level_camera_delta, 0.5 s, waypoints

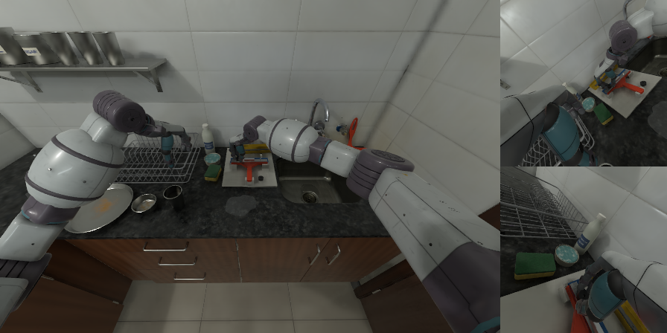R -63 571 705, 0 100 0, -61 0 79, 16, tips 21 39 153, 34 75 155, 8 76 154. L -273 399 507, 0 100 0, -26 0 -97, 86, tips 21 -5 153, 30 -111 155, 6 -112 154. Base. Head 0 42. Camera 644, 0 67 74, 100 0 0

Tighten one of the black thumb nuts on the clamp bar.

R501501500501544499486t503522493i498490497m500489496 L499499501500500499501t500500500i500500500m500500500 B500500500
